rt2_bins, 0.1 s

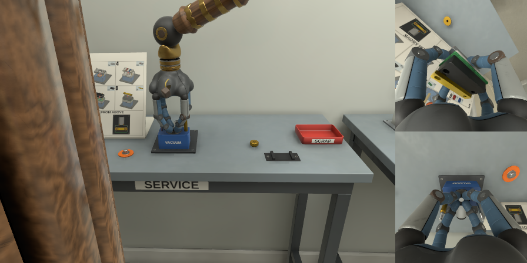R 641 -216 77, 0 0 -100, 80 60 0, 13, tips 0 -16 179, 17 0 179, 0 17 179, -17 0 179. L 720 131 165, 0 0 -100, -99 14 0, 35, tips 0 32 176, 51 1 178, 0 -23 172, -52 1 177. Base. Camera -231 -221 465, 90 -7 -43, -9 -100 -2

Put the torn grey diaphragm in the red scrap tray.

0 128 128 128 128 128 128 254 128 134 125 120 128 124 128 119 123 136 128 123 128 128 128 128 128 128 227 128 128 128 128 128 128 128 128 128 128 128 128 128 128 128
